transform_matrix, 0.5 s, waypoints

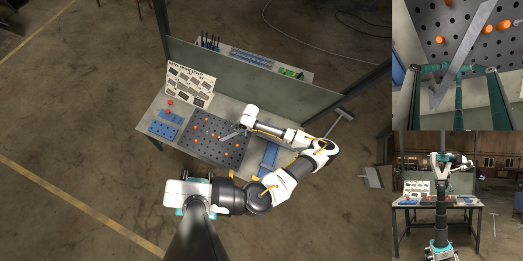R 472 -264 963, 0 0 -100, 87 48 0, 14, tips 0 -26 198, 7 5 196, -3 6 197. Base. Camera 31 -5 2040, 36 4 -93, 11 -99 -1
matrix: -0.485 0.875 0.001 0.472 0.875 0.485 -0.004 -0.264 -0.004 -0.001 -1.000 0.963; gripper: 0.014; thumb: 0.000 -0.026 0.198; index: 0.007 0.005 0.196; middle: -0.003 0.006 0.197
base: 0.000 0.000 0.000

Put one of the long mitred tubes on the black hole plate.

matrix: 0.133 0.991 -0.004 0.500 0.991 -0.133 0.003 -0.180 0.002 -0.005 -1.000 0.960; gripper: 0.026; thumb: 0.000 0.015 0.182; index: -0.001 -0.020 0.187; middle: 0.004 -0.022 0.187
